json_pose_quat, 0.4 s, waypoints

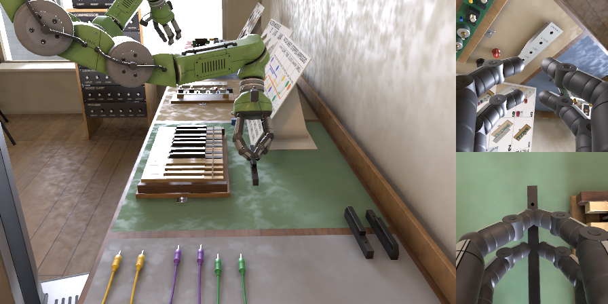R 552 -235 80, -13 -53 -84, -97 25 -1, 0, tips 19 -3 146, 18 6 146, -18 11 146, -18 -9 146. L 482 525 239, 32 42 -85, -44 86 26, 15, tips 19 16 146, 18 -16 146, -18 -16 146, -18 15 146. Base. Camera 250 -1051 486, 25 87 -42, 96 -28 0
{"right": {"position": [0.552, -0.235, 0.080], "rotation": [0.222, 0.587, -0.759, 0.175], "gripper": 0.000, "thumb": [0.019, -0.003, 0.146], "index": [0.018, 0.006, 0.146], "middle": [-0.018, 0.011, 0.146], "ring": [-0.018, -0.009, 0.146]}, "left": {"position": [0.482, 0.525, 0.239], "rotation": [0.205, -0.195, 0.942, 0.180], "gripper": 0.015, "thumb": [0.019, 0.016, 0.146], "index": [0.018, -0.016, 0.146], "middle": [-0.018, -0.016, 0.146], "ring": [-0.018, 0.015, 0.146]}, "base": [0.000, 0.000, 0.000]}

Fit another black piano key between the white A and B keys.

{"right": {"position": [0.552, -0.235, 0.088], "rotation": [0.223, 0.590, -0.756, 0.175], "thumb": [0.019, 0.026, 0.125], "index": [0.018, -0.033, 0.115], "middle": [-0.018, -0.030, 0.116], "ring": [-0.018, 0.032, 0.116]}, "left": {"position": [0.483, 0.525, 0.239], "thumb": [0.019, 0.015, 0.146], "index": [0.018, -0.015, 0.146], "middle": [-0.018, -0.015, 0.147]}}
